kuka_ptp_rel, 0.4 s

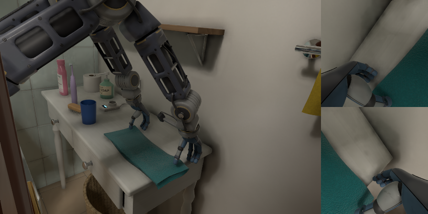R joints 4 48 -17 101 57 22 -69, 717 -254 784, -30 -2 -95, 95 7 -30, 71, tips 13 -4 105, 17 79 106, 3 82 105, -11 82 102. L joints -21 47 -13 103 34 12 -22, 720 20 781, -28 1 -96, -96 7 28, 55, tips 13 -5 104, 18 -72 105, 3 -73 105, -10 -73 103. Torso joints 486. Camera 259 -616 1200, 63 68 -38, 76 -65 8

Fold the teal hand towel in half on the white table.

R: PTP_REL {A1 -0.93, A2 -0.46, A3 -1.53, A4 -1.33, A5 -0.98, A6 2.08, A7 1.24}
R: GRIP(77.4)
R: SET_index({index_x 0.5, index_y 1.2, index_z -0.4})
L: PTP_REL {A1 -0.52, A2 -0.66, A3 -1.28, A4 -1.30, A5 -0.79, A6 2.30, A7 0.40}
L: GRIP(57.0)
L: SET_index({index_x 0.2, index_y -1.8, index_z 0.3})
